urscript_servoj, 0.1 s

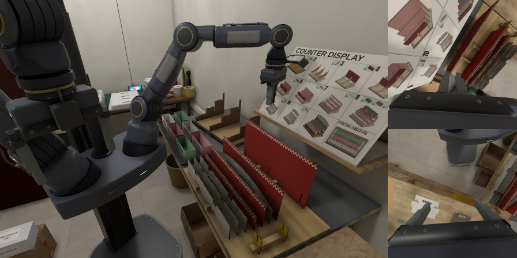R joints -9 10 15 84 -21 94 24, 408 -180 378, 0 0 -100, 0 100 0, 110. L joints 9 27 -18 55 -10 90 -26, 497 463 315, 1 0 -100, -1 -100 0, 15. Torso joints 592. Base. Camera 759 -250 585, -60 64 -47, 75 67 -4
servoj([-0.1556, 0.1828, 0.2622, 1.4635, -0.3666, 1.6442, 0.4176]) # right
rq_move(0) # right
servoj([0.1648, 0.4688, -0.3113, 0.9658, -0.1699, 1.5670, -0.4571]) # left
rq_move(221) # left
set_torso([0.592])
set_base([0.000, 0.000, 0.0000])

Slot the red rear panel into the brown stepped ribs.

servoj([0.1498, 0.5443, -0.2697, 0.9450, -0.1802, 1.5315, -0.5620]) # left
set_base([0.000, 0.000, -0.0002])
